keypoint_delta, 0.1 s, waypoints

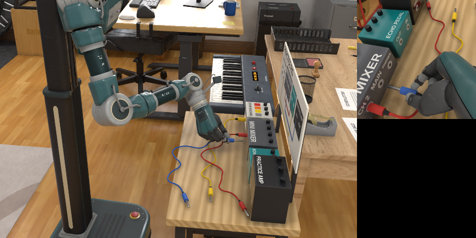R 181 788 1281, 66 75 10, -8 20 -98, 0, tips 17 36 124, 16 58 125, 7 45 63, -10 43 56, -22 42 51. Base. Camera 832, 1 49 87, 100 -2 0

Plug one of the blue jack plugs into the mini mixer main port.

R502501501500502493500500502t500507498i501492498m500500501r500500500l500500500 B499500500
